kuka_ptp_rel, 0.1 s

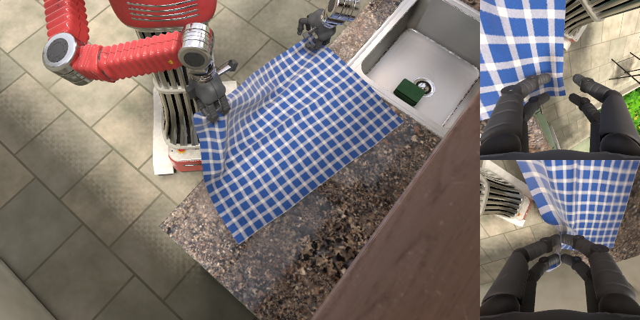R joints 87 -4 -70 82 76 -103 49, 473 133 1110, 12 8 -99, 83 54 15, 0, tips 18 -5 144, 18 8 145, -18 8 145, -18 -8 146. L joints 30 119 -69 132 -73 62 -140, 121 467 948, -33 -21 -92, -78 -50 39, 34, tips 18 27 147, 18 -22 147, -18 -25 147, -18 24 147. Torso joints 490. Camera 950 166 1990, -35 3 -93, 8 100 0

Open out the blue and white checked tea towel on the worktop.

R: PTP_REL {A1 0.00, A2 -0.04, A3 -0.01, A4 -0.06, A5 -0.01, A6 0.01, A7 -0.02}
L: PTP_REL {A1 0.75, A2 1.29, A3 1.37, A4 -0.06, A5 1.98, A6 1.68, A7 -0.49}
L: GRIP(69.3)
L: SET_thumb({thumb_x 0.0, thumb_y 2.3, thumb_z -1.0})
L: SET_middle({middle_x 0.0, middle_y 3.6, middle_z 0.8})
L: SET_ring({ring_x 0.0, ring_y -2.5, ring_z 0.6})
